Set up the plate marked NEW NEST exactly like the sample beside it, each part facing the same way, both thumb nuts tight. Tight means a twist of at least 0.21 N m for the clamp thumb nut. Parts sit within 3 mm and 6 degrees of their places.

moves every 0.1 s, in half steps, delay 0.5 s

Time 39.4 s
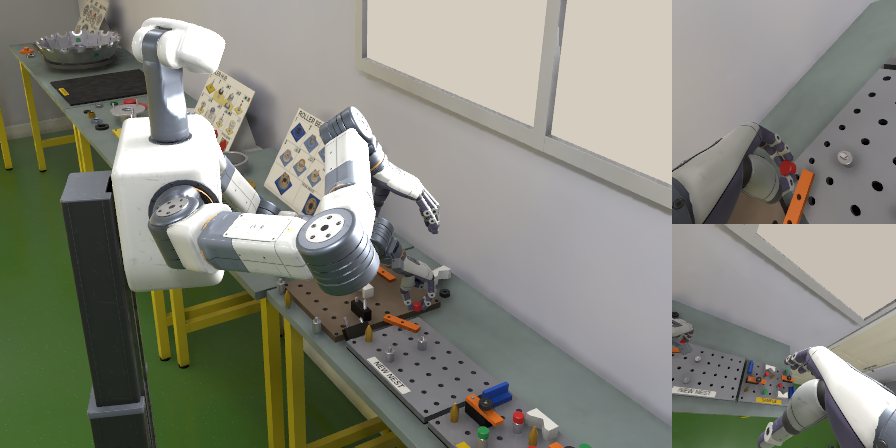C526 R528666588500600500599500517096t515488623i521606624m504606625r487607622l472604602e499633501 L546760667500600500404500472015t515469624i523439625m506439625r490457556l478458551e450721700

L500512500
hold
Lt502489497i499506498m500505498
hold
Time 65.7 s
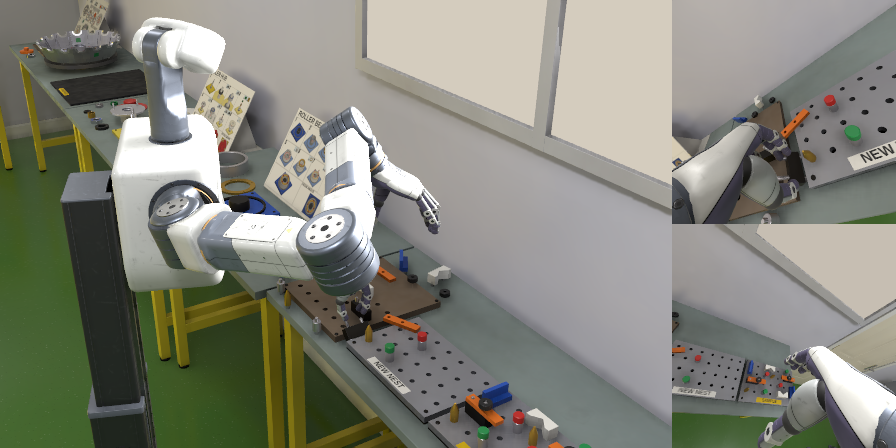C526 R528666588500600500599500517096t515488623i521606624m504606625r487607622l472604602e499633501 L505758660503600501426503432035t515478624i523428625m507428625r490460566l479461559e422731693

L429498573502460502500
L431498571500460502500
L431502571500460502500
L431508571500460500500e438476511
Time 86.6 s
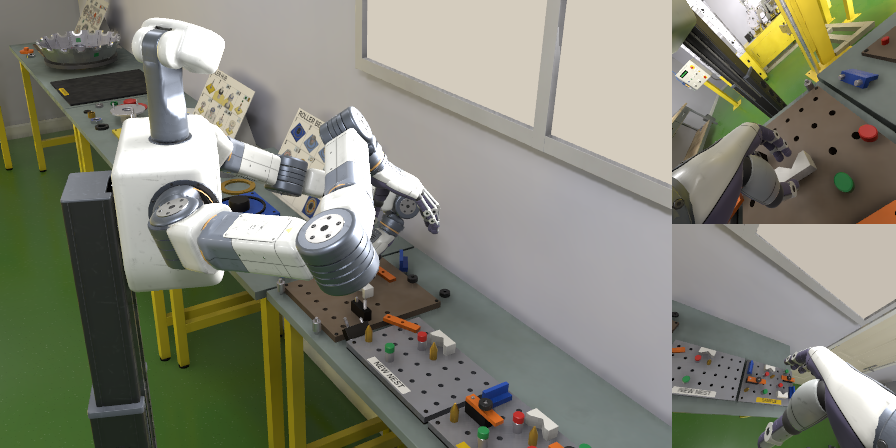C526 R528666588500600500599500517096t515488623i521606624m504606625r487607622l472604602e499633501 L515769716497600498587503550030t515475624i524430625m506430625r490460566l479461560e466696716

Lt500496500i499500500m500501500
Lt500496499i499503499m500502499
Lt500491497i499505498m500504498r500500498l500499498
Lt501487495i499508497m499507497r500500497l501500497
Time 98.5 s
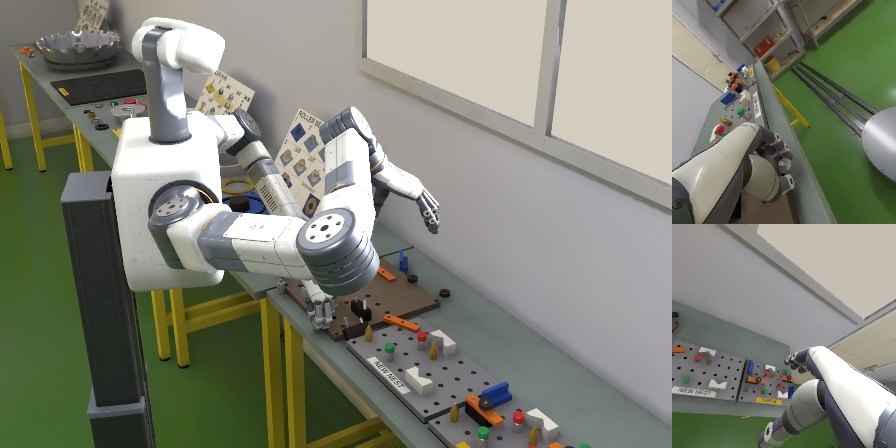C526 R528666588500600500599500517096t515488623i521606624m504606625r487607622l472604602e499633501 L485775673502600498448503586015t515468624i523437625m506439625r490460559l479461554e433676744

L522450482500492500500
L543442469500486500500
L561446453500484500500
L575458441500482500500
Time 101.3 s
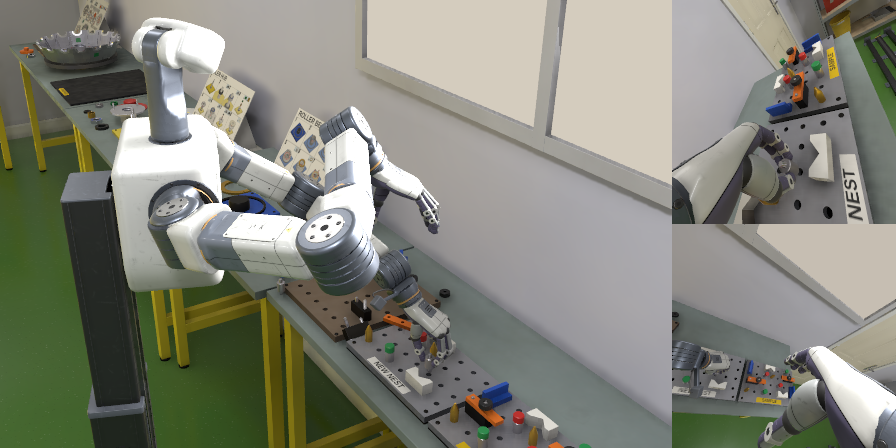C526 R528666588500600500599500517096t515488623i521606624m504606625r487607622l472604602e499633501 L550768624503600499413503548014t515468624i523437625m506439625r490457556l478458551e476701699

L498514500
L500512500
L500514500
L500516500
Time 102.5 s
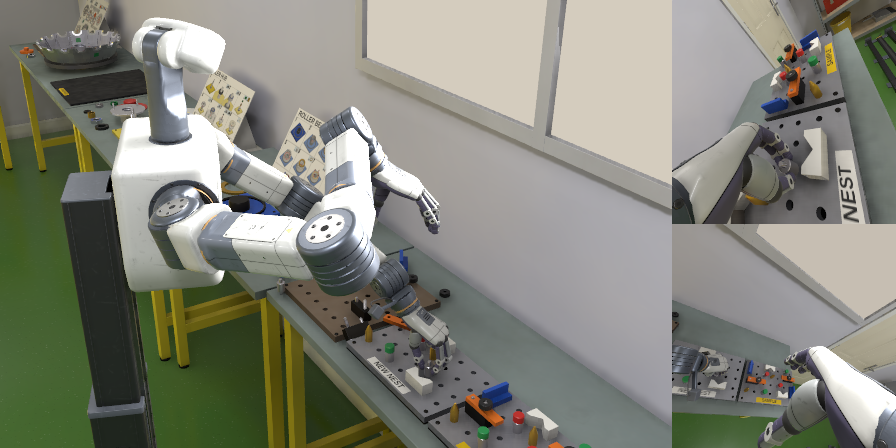C526 R528666588500600500599500517096t515488623i521606624m504606625r487607622l472604602e499633501 L549773624504600498413505549014t515468624i523437625m506439625r490457556l478458551e474703698

Lt501500500i500500501m500501500
Lt500502500i500498500m500498500
Lt500504500i500496500m500496500
Lt500506500i500493500m500492500r500501502l500501501
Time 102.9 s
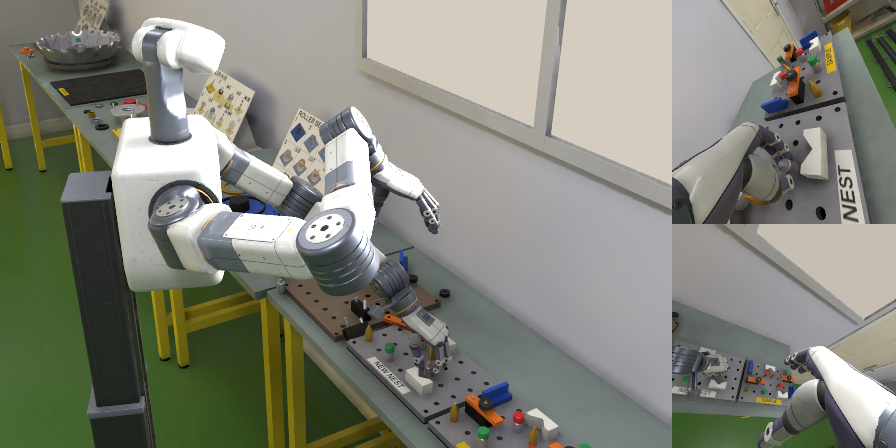C526 R528666588500600500599500517096t515488623i521606624m504606625r487607622l472604602e499633501 L549773624504600498413505549015t515468624i523437625m506439625r490457556l478458551e474704698

Lt500506500m500493500r500502506l500500503
Li500498500r500502506l500501503
L500490502500502500500r500502504l501502506
L498476502500504500500r500500504
L490456514500512502500t500512500i500488500m500488500l500500503
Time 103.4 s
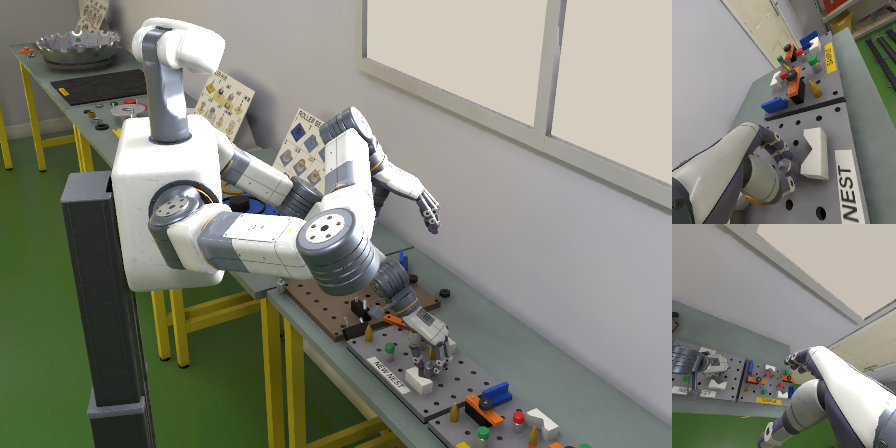C526 R528666588500600500599500517096t515488623i521606624m504606625r487607622l472604602e499633501 L549773624504600498413505549024t515472624i524433625m506435625r490458556l478458551e474704698

L477442530498522502500t500524500i500476500m500476500r500500502l500500502
L463440555498532502500t500524500i500476500m500477500r500500502
L451450573496538504500
L440466587496542506500e470430593
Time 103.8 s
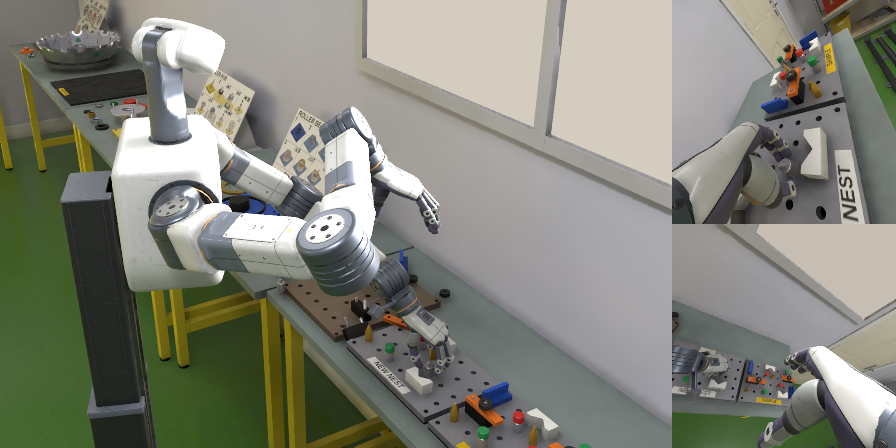C526 R528666588500600500599500517096t515488623i521606624m504606625r487607622l472604602e499633501 L549772624504600498413505549031t515476624i524430625m506430625r490460562l478460556e474703698

L438478591496542506500i500499500
L438486593498542506500
L438490593498542506500
L438494593498542506500
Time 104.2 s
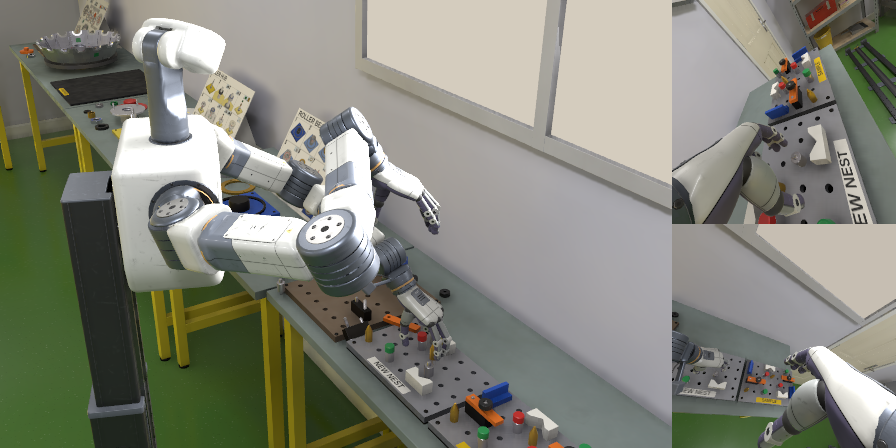C526 R528666588500600500599500517096t515488623i521606624m504606625r487607622l472604602e499633501 L543761633503600496424504564080t515501624i524405626m506405625r490460566l478461559e472694712

L436498595496542506500
L436502595496542506500
L438502593498542506500
L438502593500542506500
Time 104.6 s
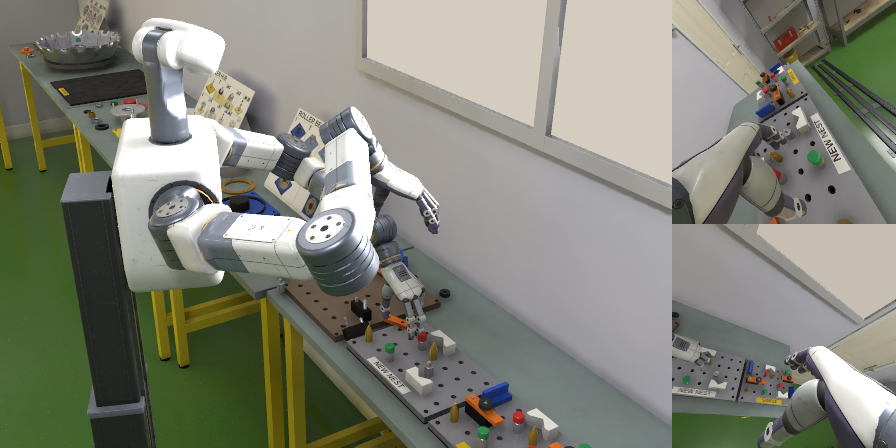C526 R528666588500600500599500517096t515488623i521606624m504606625r487607622l472604602e499633501 L531758650498600495444503583083t515503624i524404626m506404625r490460566l478461559e464683727

L438502593500542506500e462482525
L438502593500542506500
L438500593500542506500
L438500593500540506500
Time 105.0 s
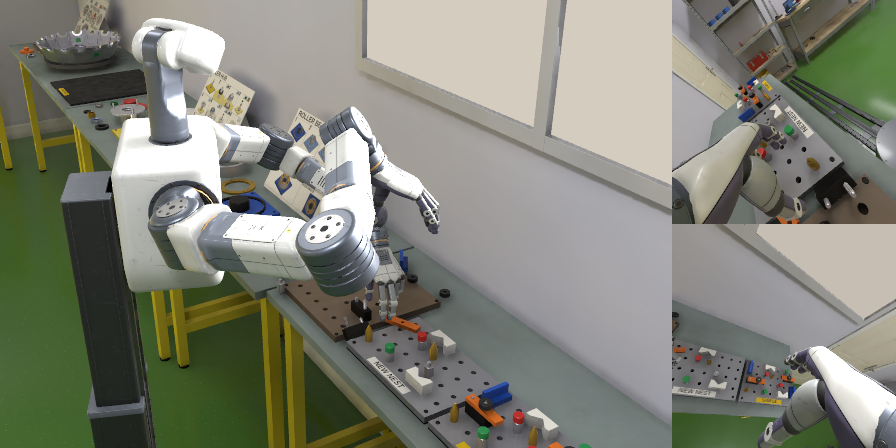C526 R528666588500600500599500517096t515488623i521606624m504606625r487607622l472604602e499633501 L519758668494600494468503595083t515503624i524404626m506404625r490460566l478461559e453682735

L438502595502540506500
L436504593502542506500
L436502591502542506500e480482512
L438502593502540506500e480480512
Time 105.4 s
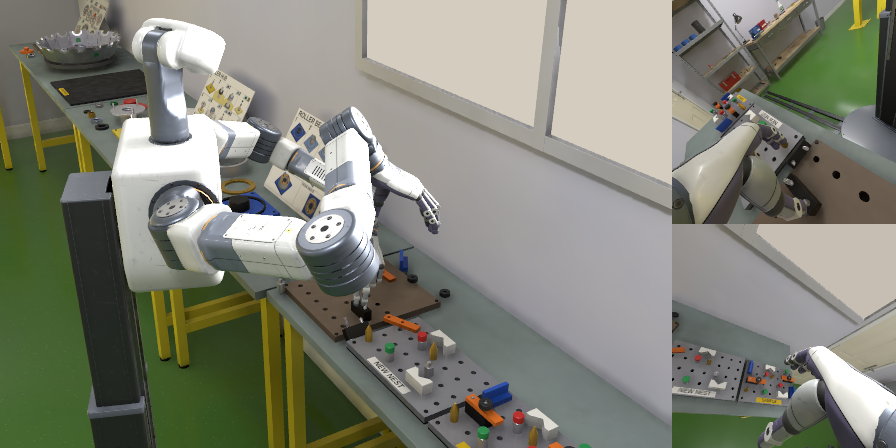C526 R528666588500600500599500517096t515488623i521606624m504606625r487607622l472604602e499633501 L507758685490599497495503600083t515503624i524404626m506404625r490460566l478461559e445679739

L438500593504542504500e480480512
L438504593504542504500e480486510
L436504591504542506500e478486510
L436506591504540506500e480486510
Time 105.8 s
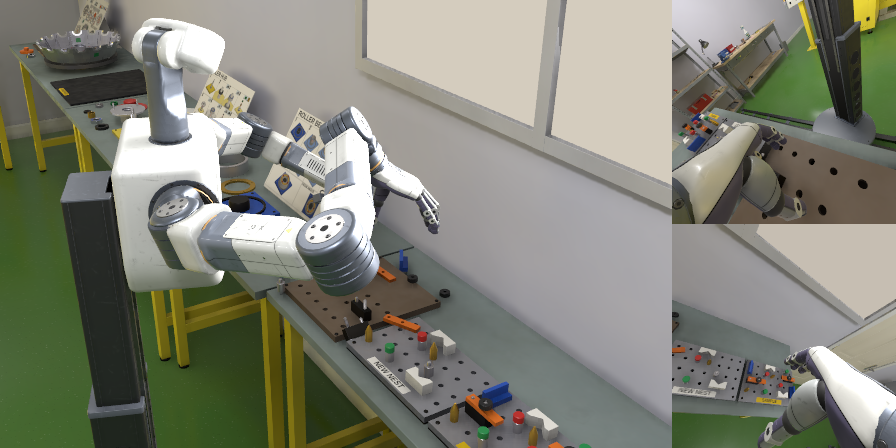C526 R528666588500600500599500517096t515488623i521606624m504606625r487607622l472604602e499633501 L496758701487599500519503598083t515503624i524404626m506404625r490460566l478461559e441677741

L436508591504540504500
L438516589504540504500
L438526589504542504500
L447538575504540504500
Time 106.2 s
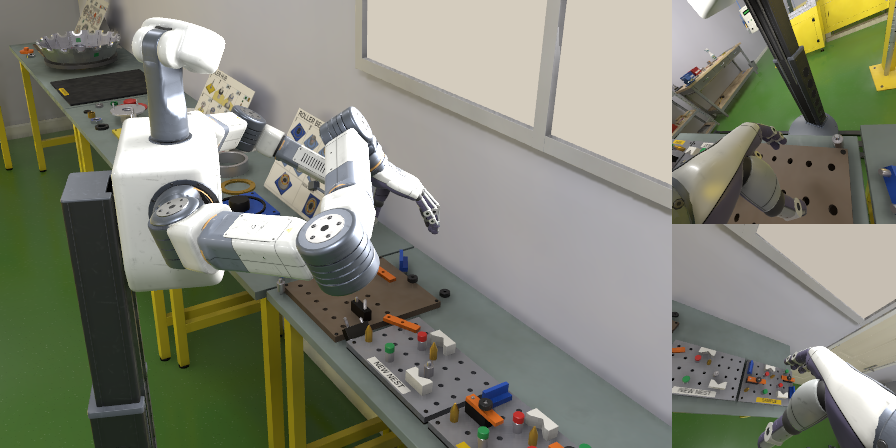C526 R528666588500600500599500517096t515488623i521606624m504606625r487607622l472604602e499633501 L484758719485599505544502590083t515503624i524404626m506404625r490460566l478461559e437673744

L461546557504534502500
L475546534504524502500
L490534516
L498522502502506500500
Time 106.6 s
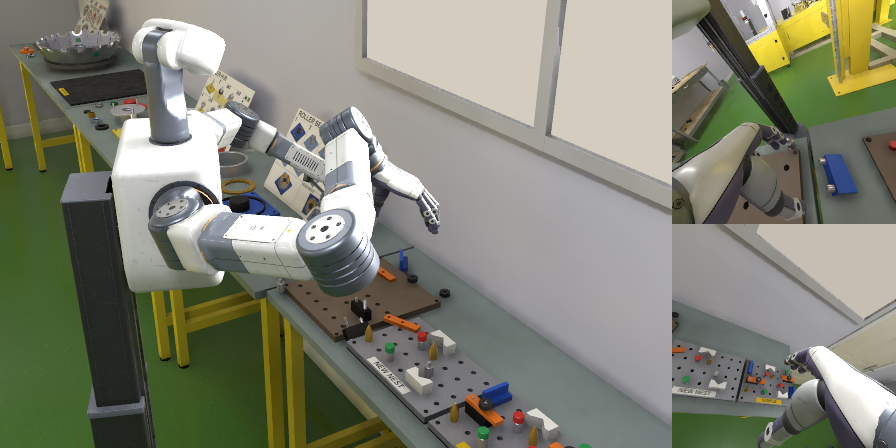C526 R528666588500600500599500517096t515488623i521606624m504606625r487607622l472604602e499633501 L471761738485598512569502572083t515503624i524404626m506404625r490460566l478461559e431671746

hold
L500504498500500500500
hold
hold
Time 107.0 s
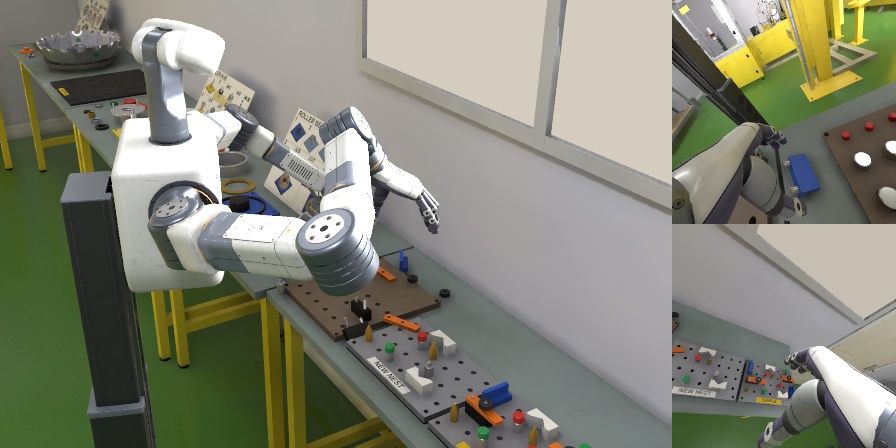C526 R528666588500600500599500517096t515488623i521606624m504606625r487607622l472604602e499633501 L465769747486598516580502559083t515503624i524404626m506404625r490460566l478461559e432674745

hold
L498510500
L494520500500498498500t500496500i500504500m500504500
L494530500t501493501i500501500m500502500l501500500
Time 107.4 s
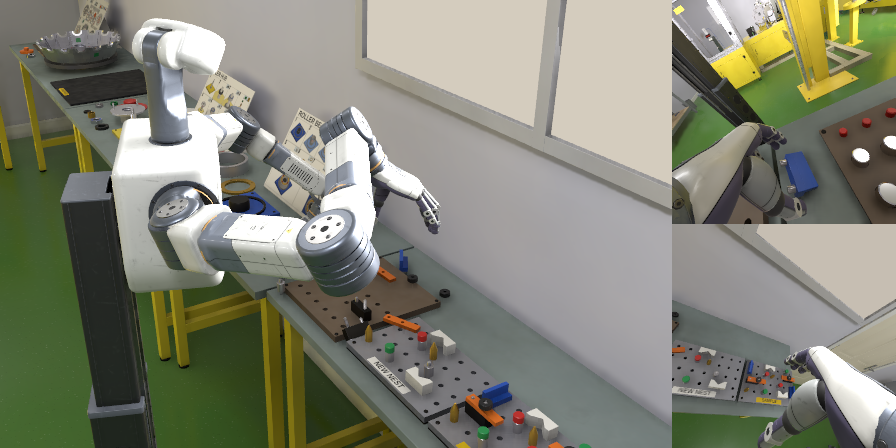C526 R528666588500600500599500517096t515488623i521606624m504606625r487607622l472604602e499633501 L465770746486598517581502559083t515503624i524404626m506404625r490460566l478461559e432674744

L496534500t500497500i500503500m500503500
L500530500t500493501i500502500m500503500
L500522500t500495500i500504500m500505500
L500510500i500504500m500505500
L500506500t500497500i500504500m500505500
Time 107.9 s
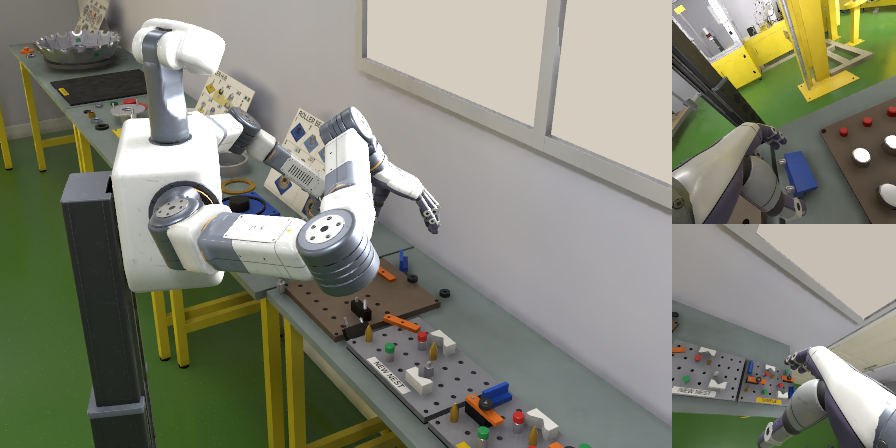C526 R528666588500600500599500517096t515488623i521606624m504606625r487607622l472604602e499633501 L464773746486598516580501560079t515500624i524406626m506406625r490460566l478461559e432676744

L500502500t500501500i500504500m500505500
Lt500502500i500504500m500505500
Li500504500m501500500
Li500504500m500499500
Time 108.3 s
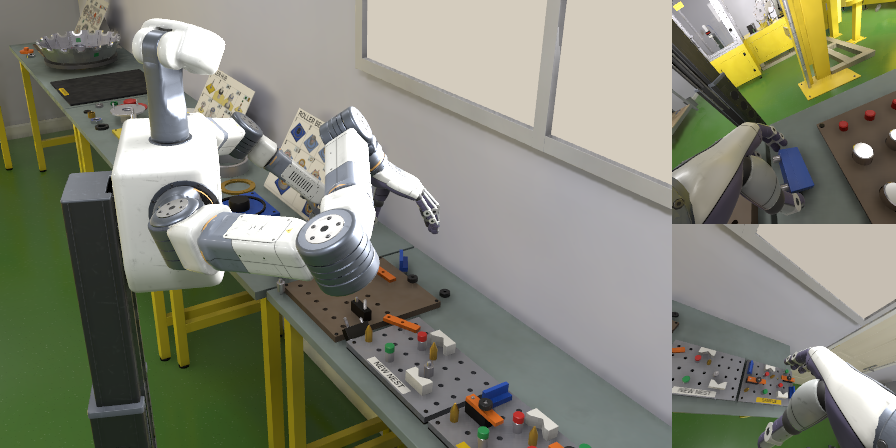C526 R528666588500600500599500517096t515488623i521606624m504606625r487607622l472604602e499633501 L464778746487598516580501560069t515493625i524409626m506411625r490460566l479461559e434678743

Li500505500
Lt500497500i500501500m500502500
Lt500489500i500503500m500506500r500500498l500500499
Lt501482500i499506500m500509499r500500497l500500497
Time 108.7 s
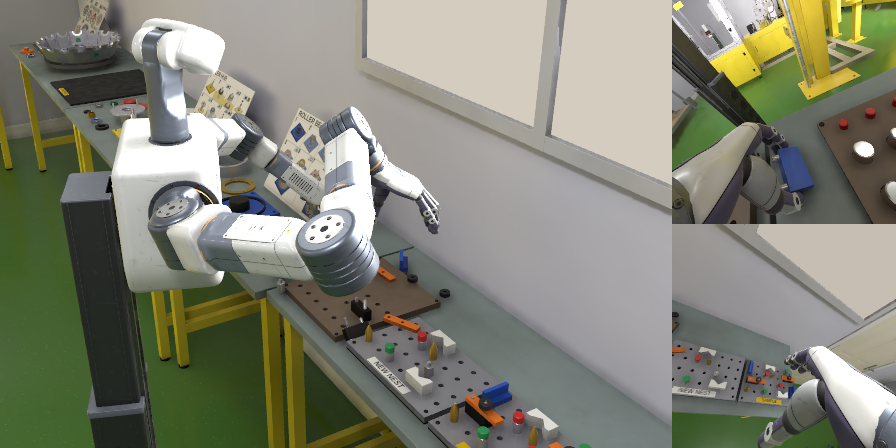C526 R528666588500600500599500517096t515488623i521606624m504606625r487607622l472604602e499633501 L464778746487598516580501560065t515495625i524415626m507415625r490460566l479461559e434679743

Lt501482499i499508499
Lt501482498i499510499m500509498r500500497l501500497
Lr500500497
L500496500t501483499l501499498
L500486500500498500500r500500497l500500498
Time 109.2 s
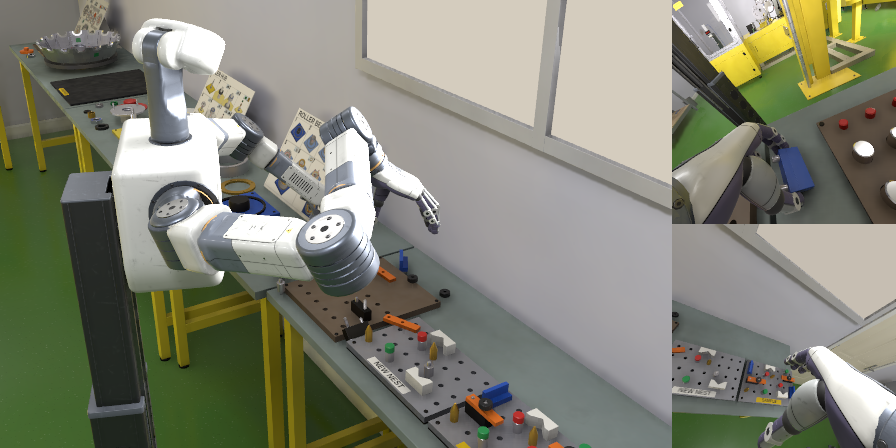C526 R528666588500600500599500517096t515488623i521606624m504606625r487607622l472604602e499633501 L464778746487598516580501560062t515493625i524416626m506416625r490460564l479460558e434679743

L504476498502488502500
L510472492504470504500t501482499r500499497l500500498
L522470486506452508500
L532474481508438510500e516500494
L542478475508430512500r500499499l500499499e524504492
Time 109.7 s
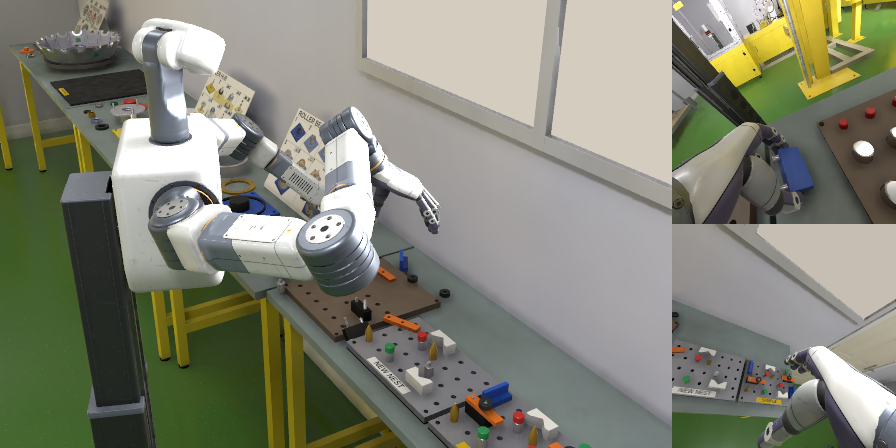C526 R528666588500600500599500517096t515488623i521606624m504606625r487607622l472604602e499633501 L464778746487598516580501560061t515493624i523417625m506417625r490460561l479460555e434678743

L547484471508426514500e526508491
L547488471506428516500
L547490473504428516500r499499499l500499499
L545492473502428516500
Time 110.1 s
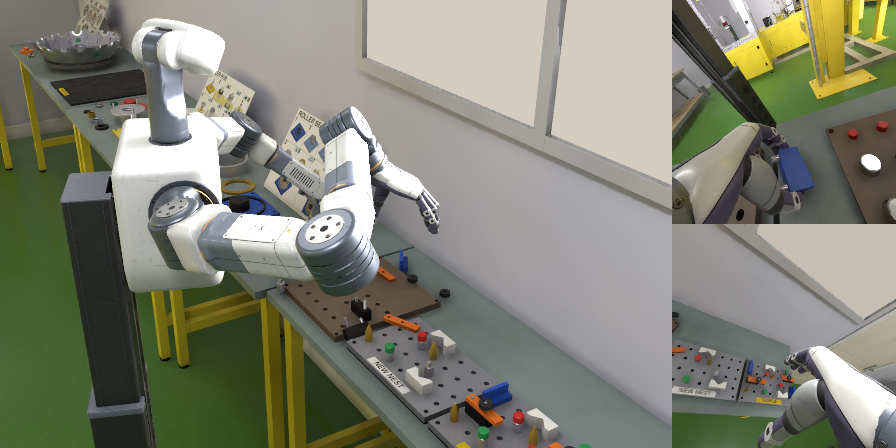C526 R527666588500600500599500517096t515488623i521606624m504606625r487607622l472604602e499633501 L466774745482597516569501572061t515493624i523417625m506417625r490459558l479460552e434677743

L547494473502428514500
L545494473500428514500
L544496475498428514500
L542494475494428514500e490502504
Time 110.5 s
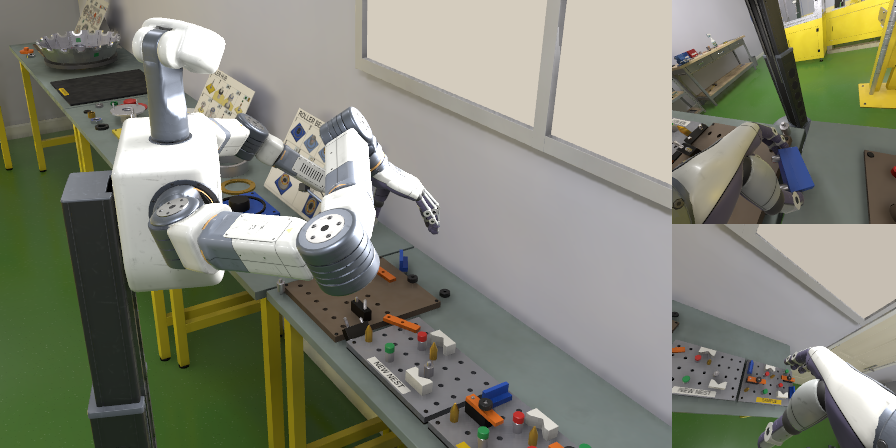C526 R528666588500600500599500517096t515488623i521606624m504606625r487607622l472604602e499633501 L474770740467594508528502596061t515493624i523417625m506417625r490458557l478459552e438679742

L542496475492428514500
L542494477492428514500
L540496477490428512500
L538496475490426510500
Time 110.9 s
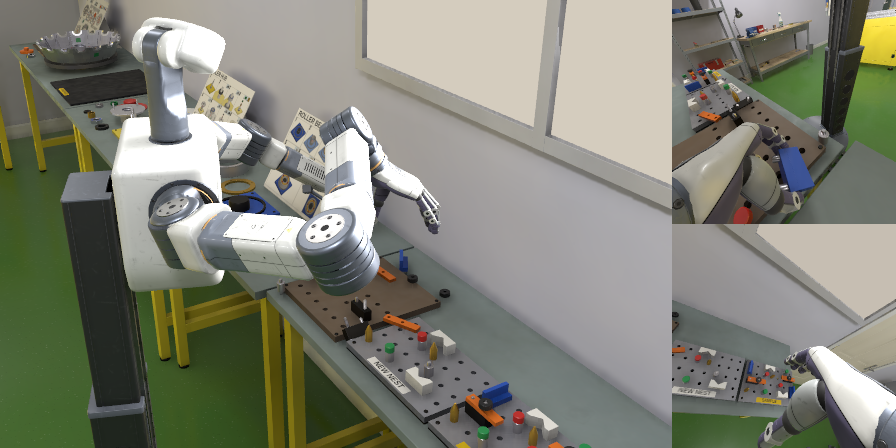C526 R528666588500600500599500517096t515488623i521606624m504606625r487607622l472604602e499633501 L482769734457590490480501598061t515493624i523417625m506417625r490458556l478458551e440682740

L537498473488426508500e446502513
L537500473486428508500e440510507
L537506473486428506500e436520501
L532512475486432504500e438524497
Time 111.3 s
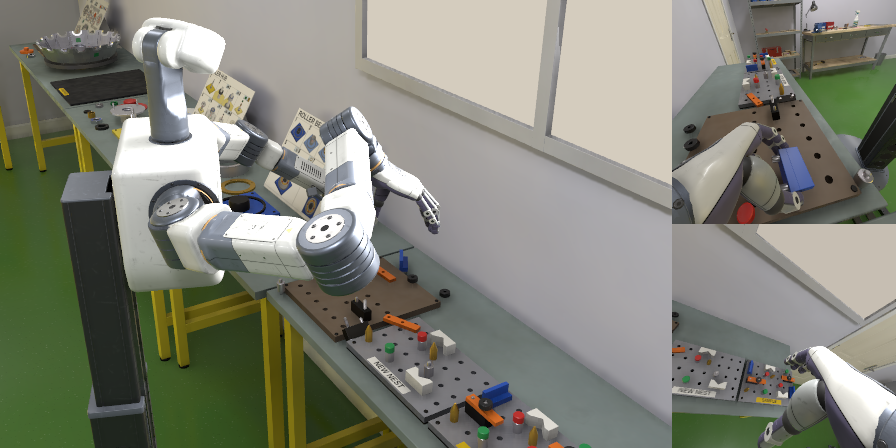C526 R528666588500600500599500517096t515488623i521606624m504606625r487607622l472604602e499633501 L491768728459585466437501578061t515493624i523417625m506417625r490458556l478458551e437682741

L524518480488440502500e444526493
L514520488492456500500e458526491
L506518494496474498500e472524489
L500514498e486516492
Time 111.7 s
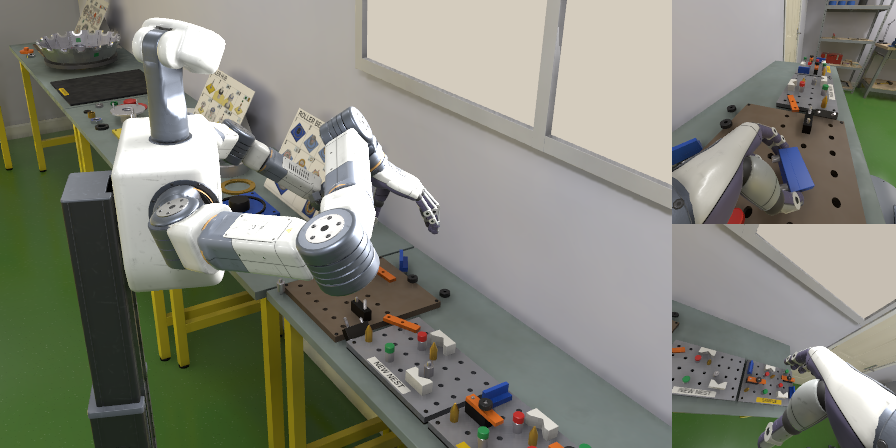C526 R528666588500600500599500517096t515488623i521606624m504606625r487607622l472604602e499633501 L499767722476578443408501540061t515493624i523417625m506417625r490458556l478458551e427683742

Le494512494
L500504500500500500500
hold
hold
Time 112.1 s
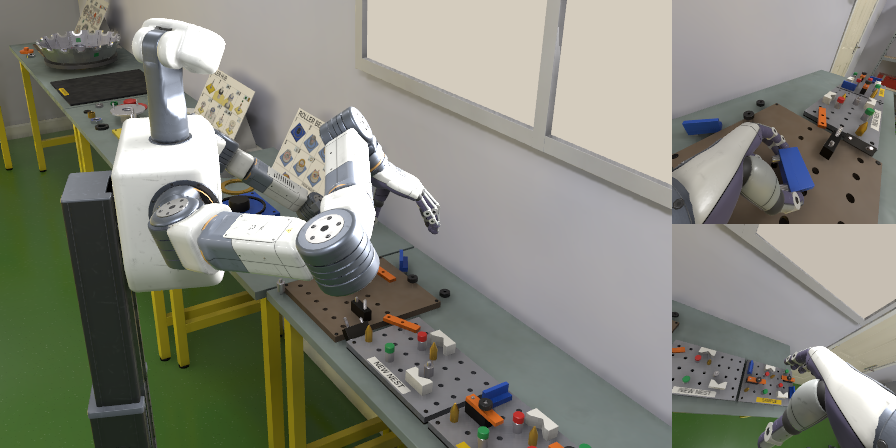C526 R528666588500600500599500517096t515488623i521606624m504606625r487607622l472604602e499633501 L505770718501573431400500499061t515493624i523417625m506417625r490458556l478458551e416688741

hold
L498502500496500502500
L498504502492500502500e500516492
L498508502e500520490
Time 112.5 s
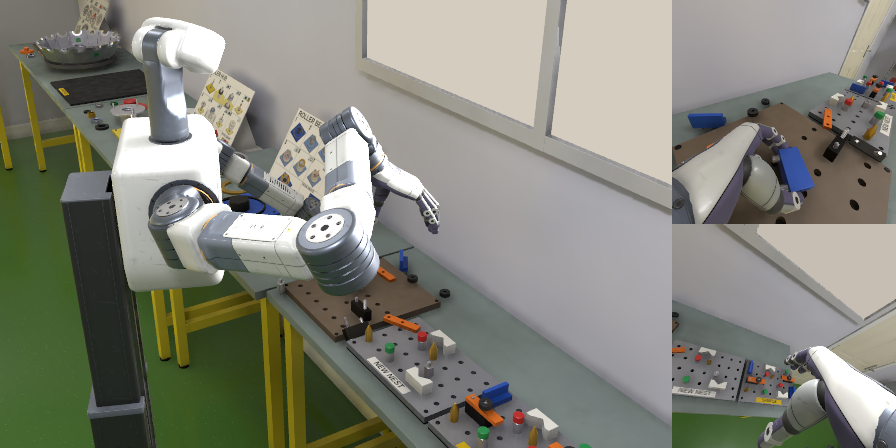C526 R528666588500600500599500517096t515488623i521606624m504606625r487607622l472604602e499633501 L505772718503572431400501497061t515493624i523417625m506417625r490458556l478458551e415690740

L498508502e498518490
L500506500e498514492
L500506500e498514492
Le498512494
L500504500
